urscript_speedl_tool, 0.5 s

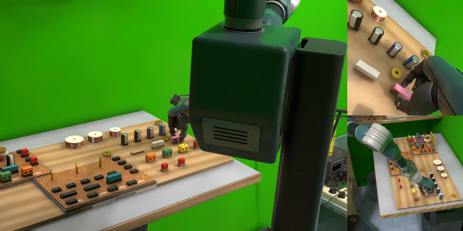R 42 672 1552, 0 100 0, -61 0 79, 10, tips 15 29 124, 16 65 126, 6 43 74, -10 40 66, -21 39 59. Base. Camera 705, 2 36 93, 100 -4 0

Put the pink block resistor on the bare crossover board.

speedl(in_tool([0.000, 0.000, 0.000, 0.00, 0.00, 0.00]), a=5)
rq_move(254)
set_thumb([-0.001, 0.014, 0.000])
set_index([0.001, -0.018, 0.000])
set_middle([0.000, 0.000, 0.000])
set_ring([0.000, 0.000, 0.000])
set_little([0.000, 0.000, 0.000])
set_base([0.000, 0.000, 0.000])
